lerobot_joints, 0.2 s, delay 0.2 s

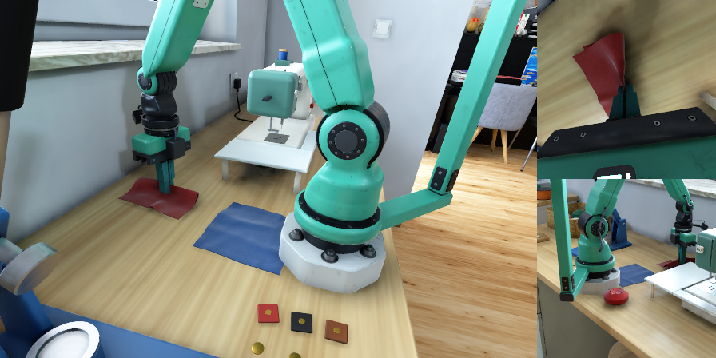R joints -33 23 125 31 2, 305 196 785, 0 0 -100, 52 -86 0, 2. Camera -281 318 1098, 75 -49 -44, -51 -86 7
{"j1.pos": -32.8, "j2.pos": 23.3, "j3.pos": 125.4, "j4.pos": 31.4, "j5.pos": 1.6, "grip.pos": 2}

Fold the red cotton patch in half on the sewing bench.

{"j1.pos": -31.7, "j2.pos": 23.9, "j3.pos": 125.6, "j4.pos": 30.6, "j5.pos": 0.6, "grip.pos": 1}
